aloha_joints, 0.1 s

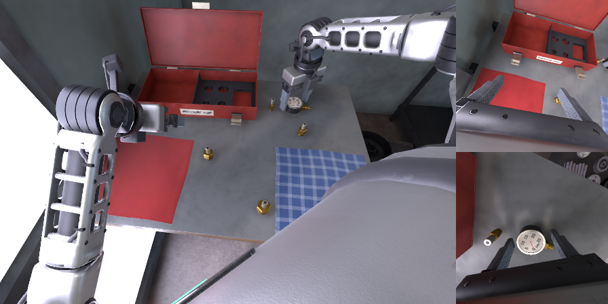R joints 64 70 -86 73 -93 68 -171, 429 -500 26, 0 0 -100, -10 -99 0, 74. L joints 27 -9 -37 100 7 -87 5, 479 -88 136, 51 -40 -77, -61 -79 0, 110. Torso joints 460. Base. Head -33 55. Camera 101 -39 502, 48 -31 -82, -54 -84 0
[0.470, -0.164, -0.653, 1.744, 0.128, -1.510, 0.092, 1.00, 1.122, 1.216, -1.497, 1.267, -1.615, 1.193, -2.988, 0.67, 0.460, 0.000, 0.000, 0.000, -0.576, 0.959]

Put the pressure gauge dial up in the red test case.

[0.470, -0.164, -0.653, 1.744, 0.128, -1.510, 0.092, 1.00, 1.114, 1.211, -1.499, 1.264, -1.617, 1.181, -2.984, 0.67, 0.460, 0.000, 0.000, 0.000, -0.575, 0.959]
